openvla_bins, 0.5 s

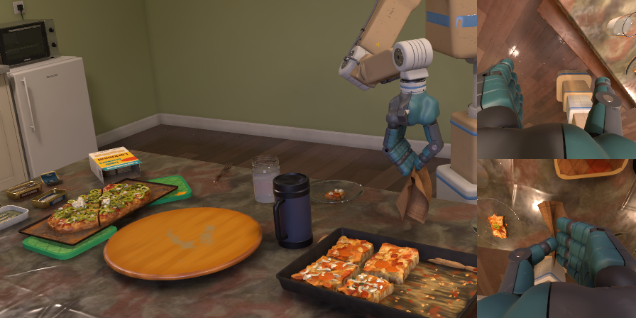R 437 6 1634, 10 95 31, -87 -6 48, 0, tips 0 -9 177, 43 11 182, 14 11 182, -14 11 182, -43 11 182. L 1116 -134 1487, 10 94 31, -99 13 -10, 156, tips 0 97 180, 43 -93 183, 14 -93 183, -14 -93 183, -43 -93 183. Camera 728, -9 -95 -31

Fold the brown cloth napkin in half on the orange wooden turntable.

89 89 117 114 95 132 0 128 128 128 128 128 128 128 128 128 128 128 128 128 128 128 128 128 128 128 128 128 255 128 128 128 128 128 128 128 128 128 128 128 128 128 128 128
